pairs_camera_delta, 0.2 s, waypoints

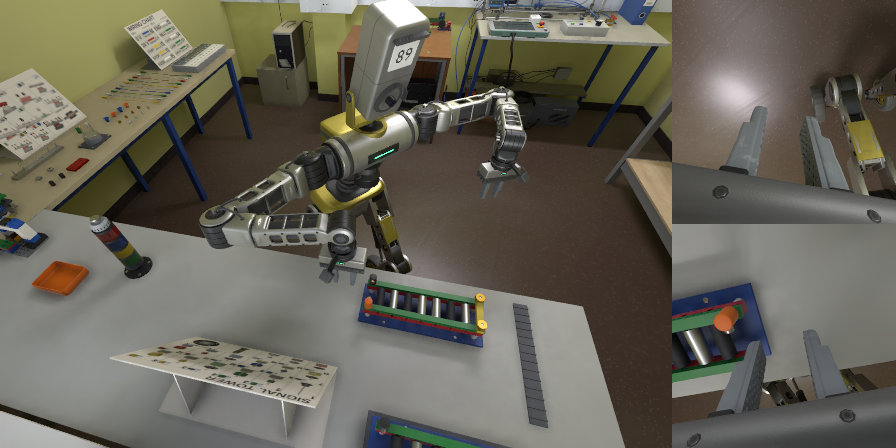R 23 146 836, 5 67 74, -97 -14 18, 34. L 516 -102 1059, 4 67 74, -98 15 -9, 30. Base. Camera 1665, -4 -67 -74

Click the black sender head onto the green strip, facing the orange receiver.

R: position x=-20 y=+5 z=-13 rotation rx=-0.1 ry=-0.3 rz=+0.2 | L: position x=+0 y=+0 z=+0 | base forward=+0 left=+0 turn_left=+0.0
